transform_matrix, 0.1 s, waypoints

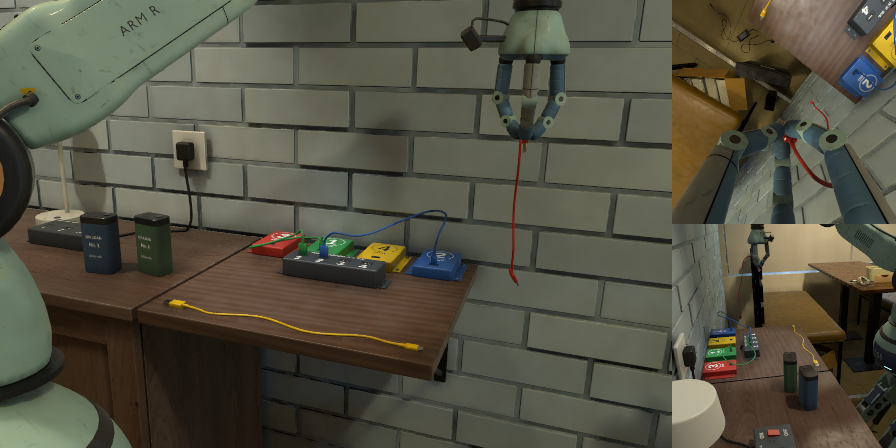R 408 -479 1082, 1 0 -100, 100 -5 1, 2, tips 0 -7 146, 9 3 147, -10 3 147. Base. Camera -418 -411 1159, 94 22 -26, 23 -97 1
matrix: 0.052 0.999 0.007 0.408 0.999 -0.052 -0.004 -0.479 -0.003 0.007 -1.000 1.082; gripper: 0.002; thumb: 0.000 -0.007 0.146; index: 0.009 0.003 0.147; middle: -0.010 0.003 0.147
base: 0.000 0.000 0.000

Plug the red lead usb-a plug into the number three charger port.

matrix: 0.253 0.967 0.001 0.409 0.967 -0.253 0.000 -0.479 0.001 0.001 -1.000 1.100; gripper: 0.000; thumb: 0.000 -0.004 0.145; index: -0.001 0.000 0.142; middle: 0.000 -0.001 0.142
base: -0.001 0.000 0.000
